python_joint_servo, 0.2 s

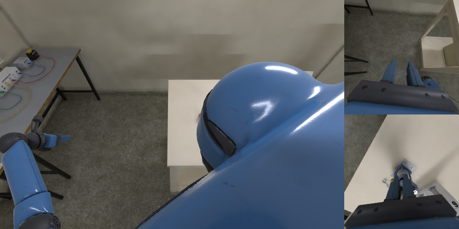R joints 95 33 73 0 -107 -7, 36 -756 169, 0 1 -100, 100 4 0, 12. L joints -10 40 60 26 -77 132, 722 10 208, 31 -48 -82, -84 -54 0, 30. Torso joints 842. Base. Head -48 52. Camera 80 -55 876, 41 -46 -79, -74 -67 0
right.servo_j([1.650, 0.580, 1.276, -0.002, -1.864, -0.118])
right.gripper.move(0.012)
left.servo_j([-0.171, 0.704, 1.051, 0.448, -1.339, 2.306])
left.gripper.move(0.030)
torso.move(0.842)
base.move(0.000, 0.000, 0.000)
head.move(-0.839, 0.908)

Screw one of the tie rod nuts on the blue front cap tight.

right.servo_j([1.641, 0.582, 1.273, -0.001, -1.852, 0.415])
right.gripper.move(0.000)
left.servo_j([-0.173, 0.705, 1.050, 0.446, -1.338, 2.307])
head.move(-0.837, 0.908)
